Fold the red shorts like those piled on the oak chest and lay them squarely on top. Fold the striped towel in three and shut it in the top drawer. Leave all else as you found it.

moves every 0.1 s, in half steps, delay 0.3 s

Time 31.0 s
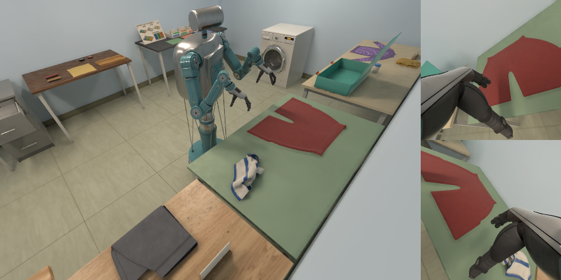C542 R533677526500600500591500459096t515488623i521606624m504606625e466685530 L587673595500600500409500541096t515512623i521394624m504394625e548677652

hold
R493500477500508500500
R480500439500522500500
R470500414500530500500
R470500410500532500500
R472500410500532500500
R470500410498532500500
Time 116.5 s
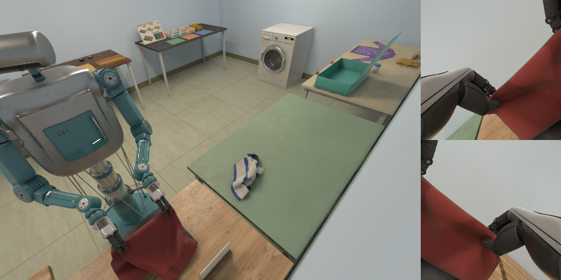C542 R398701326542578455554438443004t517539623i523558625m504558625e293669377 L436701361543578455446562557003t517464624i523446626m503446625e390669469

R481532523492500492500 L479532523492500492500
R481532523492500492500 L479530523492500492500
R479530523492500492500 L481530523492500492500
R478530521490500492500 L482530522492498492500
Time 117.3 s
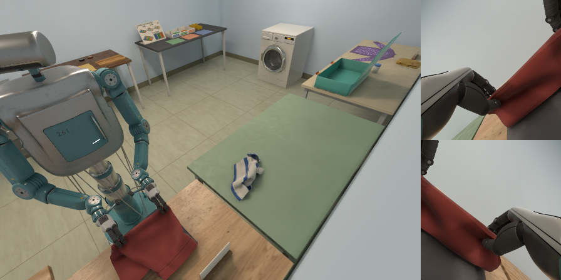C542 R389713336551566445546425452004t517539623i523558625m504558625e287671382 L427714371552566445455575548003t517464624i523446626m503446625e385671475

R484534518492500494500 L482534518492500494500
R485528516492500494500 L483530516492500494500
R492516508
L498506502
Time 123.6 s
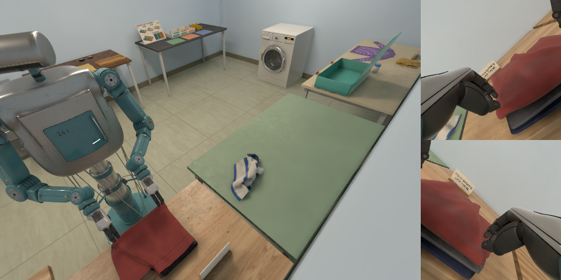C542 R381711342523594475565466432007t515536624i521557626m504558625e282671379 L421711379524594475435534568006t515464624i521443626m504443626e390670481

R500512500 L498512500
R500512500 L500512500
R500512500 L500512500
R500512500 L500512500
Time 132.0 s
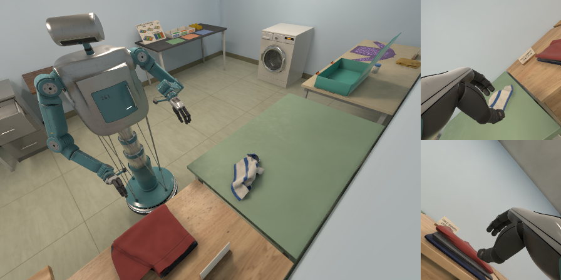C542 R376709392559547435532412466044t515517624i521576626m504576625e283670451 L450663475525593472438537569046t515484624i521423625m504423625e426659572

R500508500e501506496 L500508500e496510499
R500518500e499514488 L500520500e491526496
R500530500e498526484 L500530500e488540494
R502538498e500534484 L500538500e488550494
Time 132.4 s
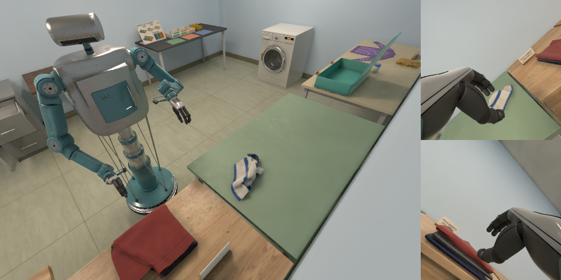C542 R376710392559547435532412465044t515517624i521576626m504576625e283670451 L450664475525593472437537569046t515484624i521423625m504423625e426660571

R502548500e502538483 L500548500e487554495
R500554500e505540485 L500554500e485554497
R500550500e504540489 L500552500e489552498
R500544500e500540492 L500544498e493550495
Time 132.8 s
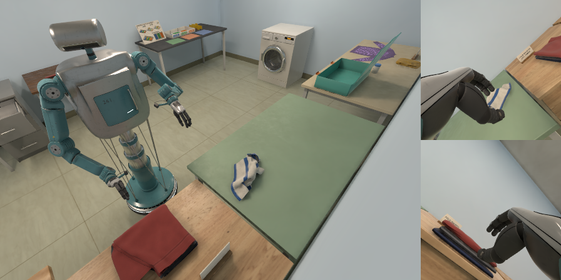C542 R376718392559547435532412465044t515517624i521576626m504576625e283677447 L450672475525593472437537569046t515484624i521423625m504423625e423670571

R500542500e498540492 L500542500e495548495
R500542500e498540492 L500542500e495548495
R500544500e500540492 L500544500e495548495
R500544500e500540492 L500544500e493548495
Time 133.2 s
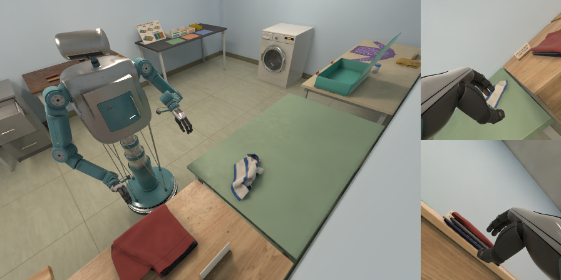C542 R376729392559547435532412465044t515517624i521576626m504576625e283685445 L450683475525593472438537569046t515484624i521423625m504423625e421681570

R500542500e498540492 L500542500e495548495
R500540500e498542492 L500540500e497548495
R500542500e499542494 L500542500e497548495
R500542500e499542494 L502544500e497548495
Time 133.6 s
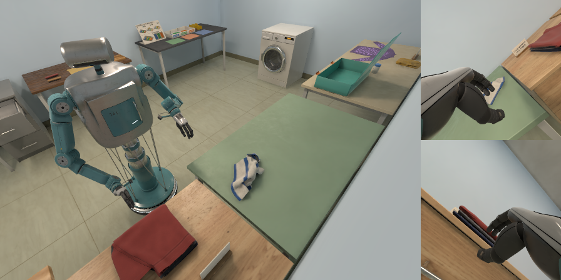C542 R376738392559547435532412465044t515517624i521576626m504576625e283694443 L450692475525593472437537569046t515484624i521423625m504423625e420691569

R500544500e500542492 L500544500e495548495
R500542500e498540492 L500542500e495548495
R500542500e498540492 L500542500e495548495
R500542500e498540492 L502548500502500502500e497546495
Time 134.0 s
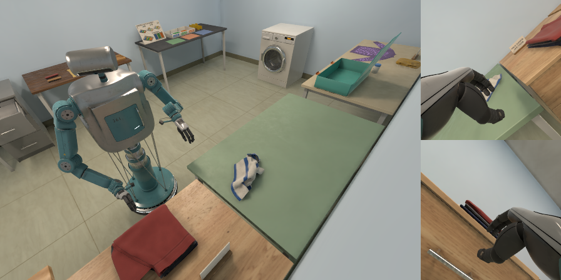C542 R376747392559547435532412465044t515517624i521576626m504576625e283704442 L450701475525593472437537569046t515484624i521423625m504423625e419702569

R500542500e500540492 L502554498e501544496
R500538500e498540490 L503554497503500503500e503544495
R500532500e495538489 L502546498503500503500e506544492
R502522498e493532489 L502534498502500502500e510538492
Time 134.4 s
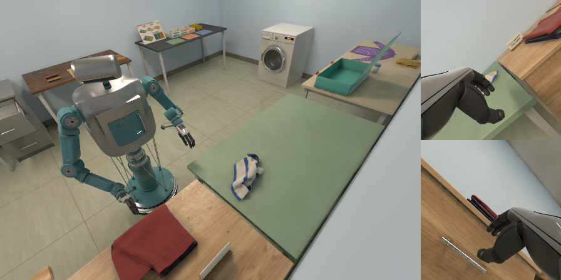C542 R376757392559547435532412465044t515517624i521576626m504576625e283712440 L450712475524593473437536569046t515484624i521423625m504423625e418712568

R502512498e496518493 L500520498e507522494
R500504500e499506496 Le502506498
hold
hold
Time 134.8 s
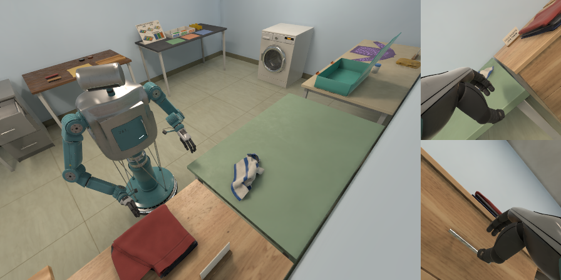C542 R376762392559547435532412465044t515517624i521576626m504576625e282719438 L451719474523594475437534570046t515484624i521423625m504423625e419719566

hold
hold
R513510487
R525522474
R530526471
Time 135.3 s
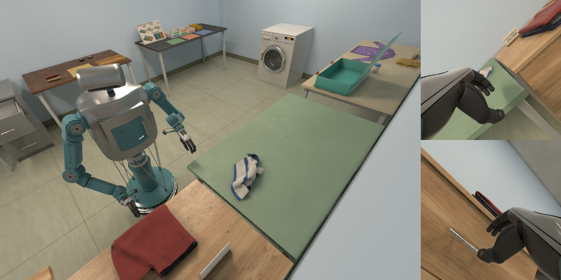C542 R376762392559547435532412465044t515517624i521576626m504576625e282719438 L451719474523594475437534570046t515484624i521423625m504423625e419719566

R530526471
R530526469
R526524472502500498500
R516516482
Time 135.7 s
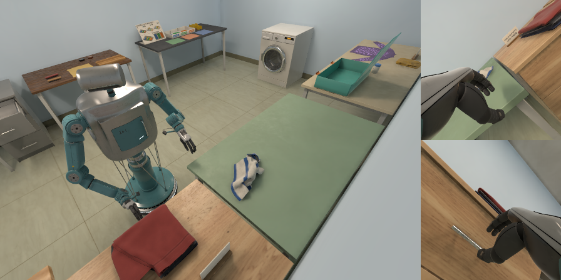C542 R381766387559547435532412465044t515517624i521576626m504576625e291721436 L451719474523594475437534570046t515484624i521423625m504423625e419719566

hold
hold
hold
hold
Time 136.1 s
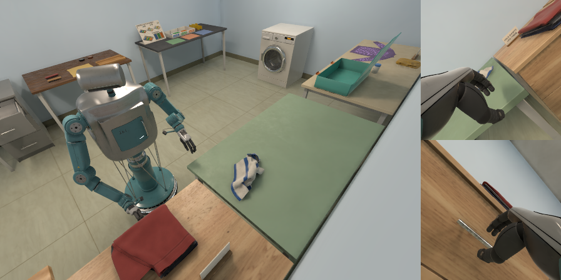C542 R386770382560546435531411465044t515517624i521576626m504576625e299721435 L451719474523594475437534570046t515484624i521423625m504423625e419719566

hold
R502500498
R505502495
R506504492
R506504492500502502500
R506502492
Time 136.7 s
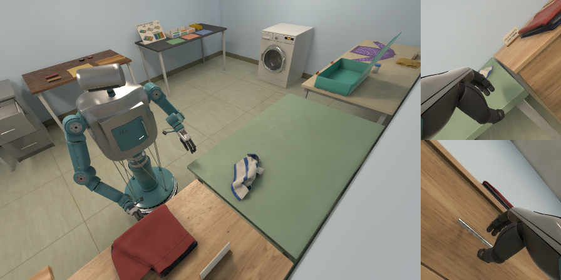C542 R386770381560547435531412465044t515517624i521576626m504576625e299721435 L451719474523594475437534570046t515484624i521423625m504423625e419719566

R508502490
R508502490
R506504492
R506504492
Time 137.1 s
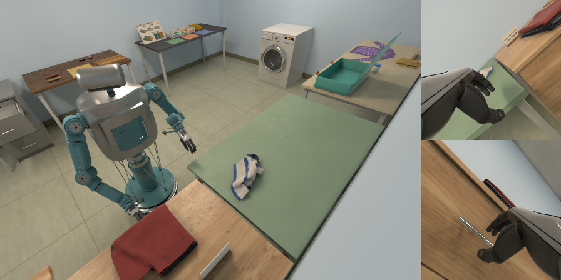C542 R387771380559547434531412465044t515517624i521576626m504576625e302721434 L451719474523594475437534570046t515484624i521423625m504423625e419719566

R508502490498500500500
R508502490
R506504492
R506502492
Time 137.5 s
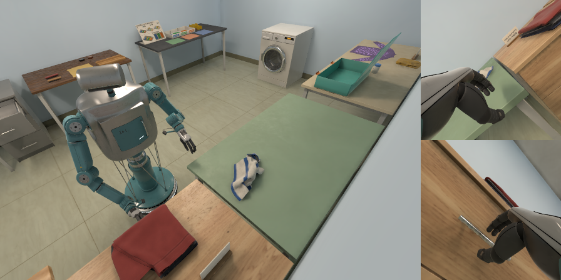C542 R389771378559547434531412465044t515517624i521576626m504576625e305721433 L451719474523594475437534570046t515484624i521423625m504423625e419719566

R506502492
R506502490500500502500
R505502493
hold
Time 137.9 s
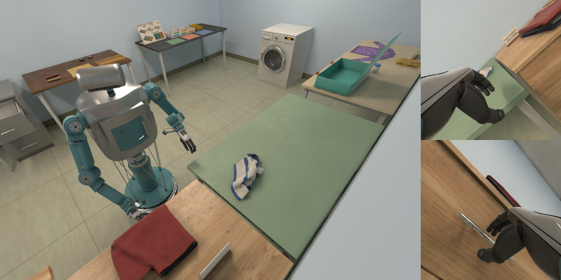C542 R391772376559547434531412465044t515517624i521576626m504576625e308720433 L451719474523594475437534570046t515484624i521423625m504423625e419719566

hold
hold
Rt500505500i500494500m500495500
hold
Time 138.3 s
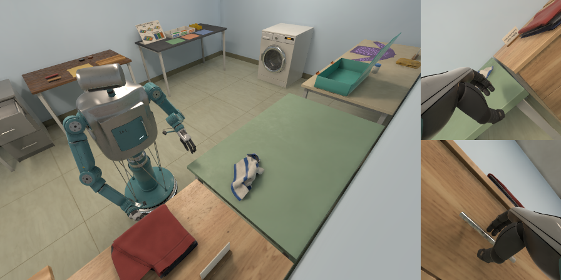C542 R391772375558547434532412465044t515517624i521576626m504576625e309720433 L451719474523594475437534570046t515484624i521423625m504423625e419719566

Rt500505500i500494500m500495500
Rt500504500i500493500m500495500
Rt500504500i500494500m500495500
Rt500504500i500493500m500495500
Rt500504500i500493500m500495500
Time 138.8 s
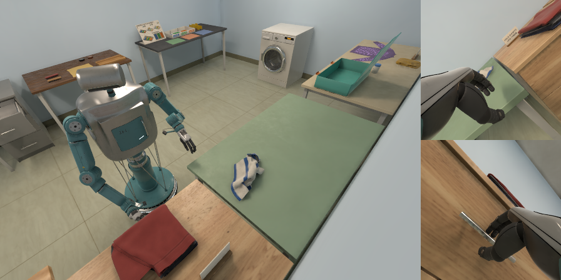C542 R391772375558547434532412465032t515523624i521568626m504570625e309720433 L451719474523594475437534570046t515484624i521423625m504423625e419719566

Rt500504500i500493500m500495500
Rt500504500i500493499m500495500
Rt500504500i500498499m500495500
Rt500505500m500495500
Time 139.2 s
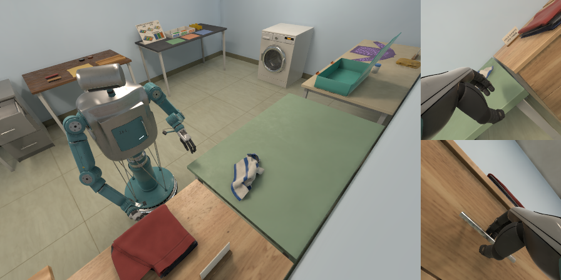C542 R391772375558547434532412465020t516527624i521560626m504564625e309720433 L451719474523594475437534570046t515484624i521423625m504423625e419719566

R500502500t499505500m500495500
Rt499505500m500499500
Rt500505500m500500499
Rt500505500
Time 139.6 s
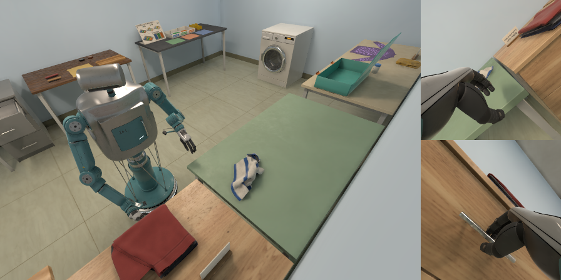C542 R391772374558547434532412465012t515533624i522559626m504559626e309720433 L451719474523594475437534570046t515484624i521423625m504423625e419719566

Rt500505500
Rt500505500
Rt500505500
Rt501509496i499493497m500496498
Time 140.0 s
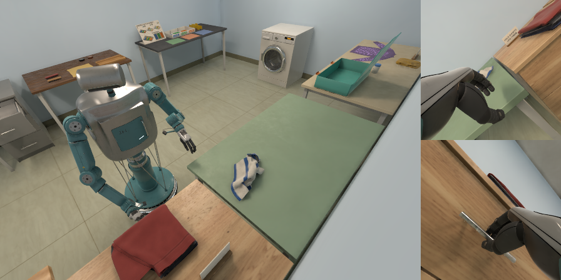C542 R391772374558547434532412465007t515538625i522559626m504560626e309720433 L451719474523594475437534570046t515484624i521423625m504423625e419719566

Rt502519492i499486495m500492497
Rt503526486i499481492m500489495
Rt503525488
hold
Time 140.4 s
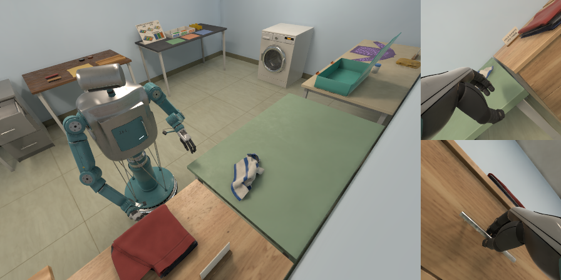C542 R392772374558548434532412465002t515541624i521558625m504559625e309720433 L451719474523594475437534570046t515484624i521423625m504423625e419719566

Ri497483492
Ri496483493
hold
hold
R495494505
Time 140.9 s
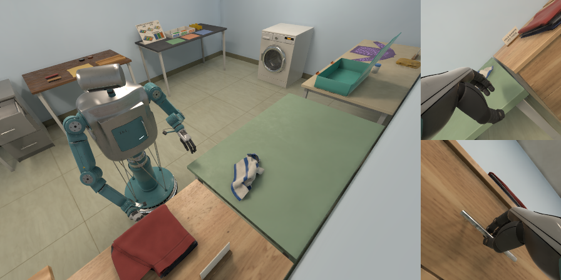C542 R392773374558548434532412465000t516544623i523556624m504556624e310720433 L451719474523594475437534570046t515484624i521423625m504423625e419719566

R492494510
R489494513
R487494515
R483494516
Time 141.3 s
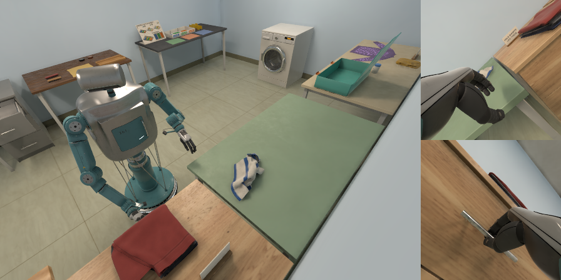C542 R392773374558548434533412465000t515544623i519556625m504556624e309720433 L451720474523594475437534570046t515484624i521423625m504423625e419719566

R482494518
R482494520
R484494518
R485494516
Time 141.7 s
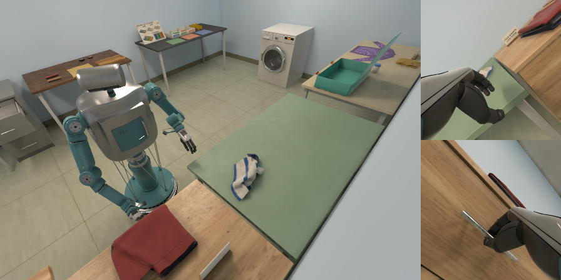C542 R391773375558548434533412465000t515544623i519557625m504556625e307721433 L451720474523594475437534570046t515484624i521423625m504423625e419719566

R489494513
R490494512 L500500502
R490492510t504524488m501496498
R490492510
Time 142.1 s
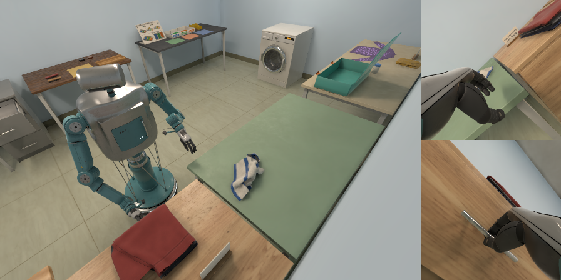C542 R388773378558548434533412465000t515544623i519555624m504555623e303721434 L451719474523594475437534570046t515484624i521423625m504423625e419719567

R490492510
R490492510
R490492512
hold
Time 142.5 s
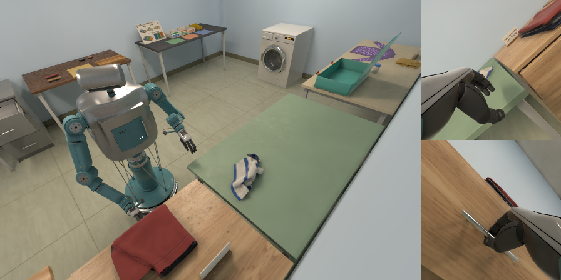C542 R386773380558548434533412465000t515544623i519554624m505554623e301721435 L451720474523594475437534570046t515484624i521423625m504423625e419719567

hold
R498492502
hold
hold
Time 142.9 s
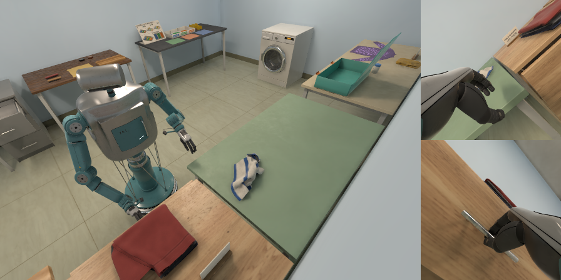C542 R385773382558548434533412465000t515544623i519554624m505554623e300721435 L451720474523594475437534570046t515484624i521423625m504423625e419719567

R495492507
R487490515
R477490526
R471490535
R468490538
R468490538
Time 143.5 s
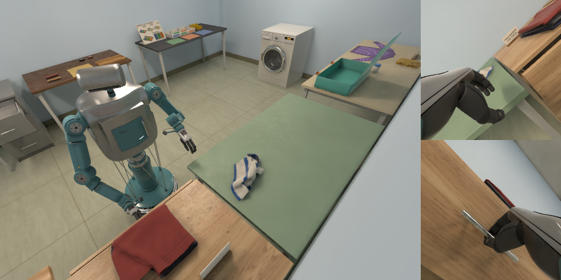C542 R383773384558548434533412465000t515544623i519554624m505554623e297721436 L451720474523594475437534570046t515484624i521423625m504423625e419719567

R468490538
R468490538
R468490540
R468488540
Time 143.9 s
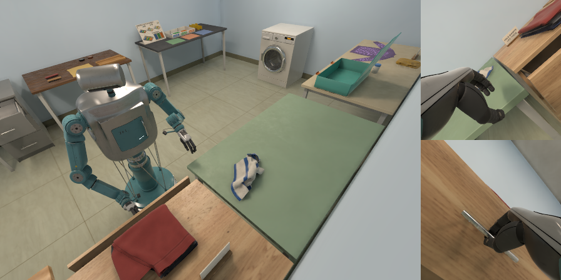C542 R376773391558548434533412465000t515544623i519554624m505554623e289721439 L451720474523594475437534570046t515484624i521423625m504423625e419719567

R468488540
R468488540
R470488540
R470488540
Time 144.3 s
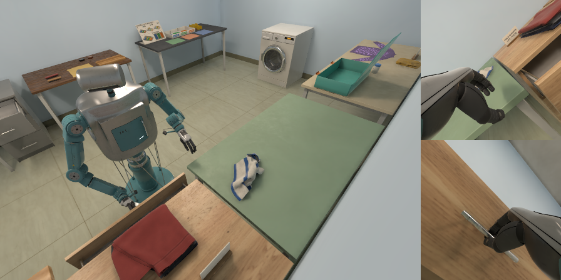C542 R369773399558548434533412465000t515544623i519554624m505554623e282720442 L451720474523594475437534570046t515484624i521423625m504423625e419719567

R470488540
R468488542
R468488542
R468488542
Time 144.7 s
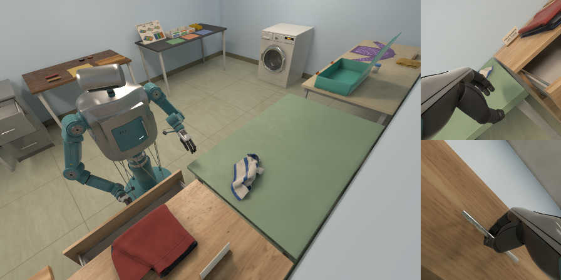C542 R362773406558548434533412465000t514544623i519554624m505554623e277719445 L451720474523594475437534570046t515484624i521423625m504423625e419719567

R470488542
R470488542497498497500
R470490542
R468490542
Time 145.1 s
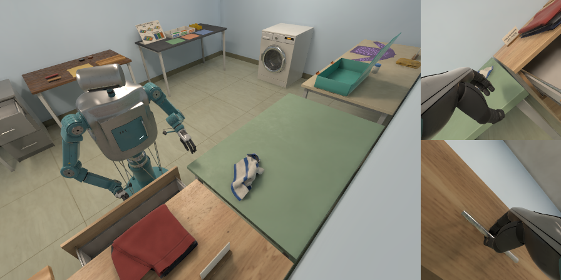C542 R355773413558548434533412465000t514544623i519554624m505554623e272718447 L451720474523594475437534570046t515484624i521423625m504423625e419719567

R468490542
R469490544
R470490542497498497500
R473492537
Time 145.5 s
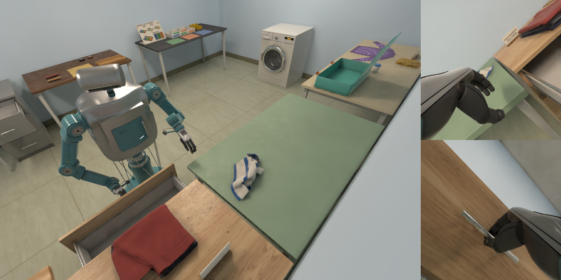C542 R349773420559547434532412465000t514544623i519554624m505553623e268717450 L451720474523594475437534570046t515484624i521423625m504423625e419719567

R477492534497498497500
R476492532
R478492532
R482492529
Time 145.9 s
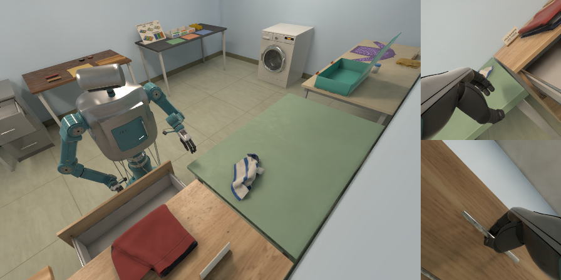C542 R343773427560546434532411467000t514544623i519554624m505553623e266716453 L451720474523594475437534570046t515484624i521423625m504423625e419719567

R485492524
R486492522
R490492519
hold
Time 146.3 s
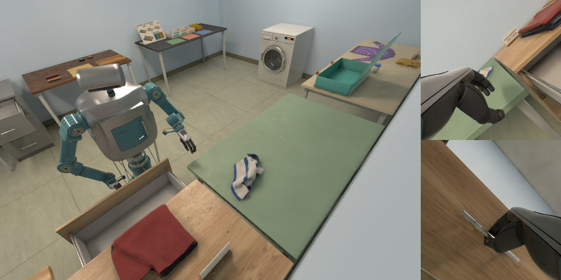C542 R339773431560546434532411467000t514544623i519554624m505553623e264715455 L451720474523594475437534570046t515484624i521423625m504423625e419719567

hold
hold
R500500500500500500500
hold
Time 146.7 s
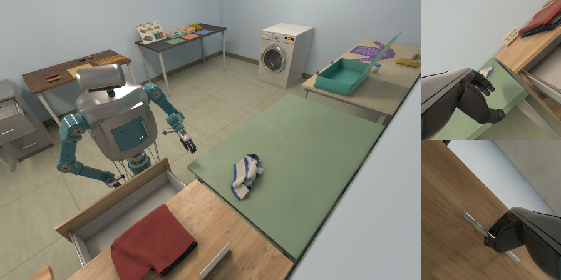C542 R337773433560546434532411467000t514544623i519554624m505553623e263715455 L451720474523594475437534570046t515484624i521423625m504423625e419719567

hold
Rt504522489m500496498
R500500500
hold
hold
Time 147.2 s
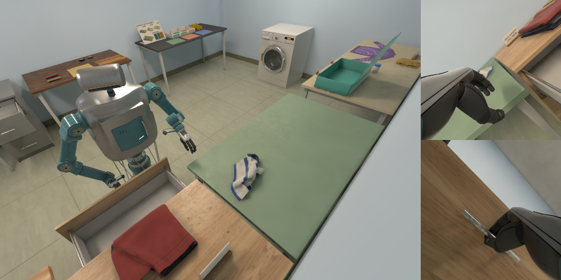C542 R337773433560546434532411467000t514545622i519554624m505553623e264715455 L451720474523594475437534570046t515484624i521423625m504423625e419719567

hold
Rt504520490
Rt502510496i501493497m500498499
Rt500499500i500501500m500501500
hold
Rt500499500i499501500m500502500
Rt500492500i500506500m500507501
Rt501485501i501512500m500509501
Rt501479502i502517501m500518502
